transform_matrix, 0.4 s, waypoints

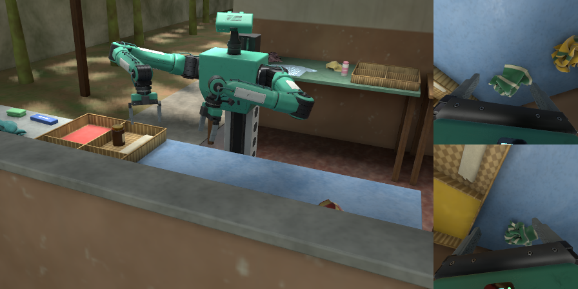R 644 -173 223, 16 14 -98, -67 74 0, 110. L 643 123 220, 16 -14 -98, 67 75 0, 110. Base. Camera 2107 807 903, -84 -36 -41, -41 91 2
right matrix: -0.724 -0.671 0.159 0.644 -0.657 0.741 0.138 -0.173 -0.211 -0.004 -0.978 0.223; gripper: 0.110
left matrix: -0.729 0.665 0.162 0.643 0.651 0.746 -0.140 0.123 -0.214 0.003 -0.977 0.220; gripper: 0.110
base: 0.000 0.000 0.000

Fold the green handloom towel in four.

right matrix: -0.724 -0.671 0.159 0.644 -0.656 0.741 0.140 -0.174 -0.212 -0.003 -0.977 0.224
left matrix: -0.729 0.665 0.162 0.642 0.651 0.747 -0.138 0.123 -0.213 0.005 -0.977 0.220
base: 0.007 0.066 -0.001
